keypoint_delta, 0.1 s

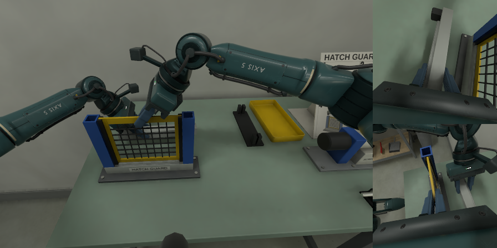R -112 279 346, -62 79 -4, -6 0 100, 5. L -139 414 455, 58 81 8, 12 1 -99, 38. Base. Camera 477, 0 64 77, 100 0 0

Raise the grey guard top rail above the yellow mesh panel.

R500502500500501505500501495 L499500500501499510503499491 B500500500
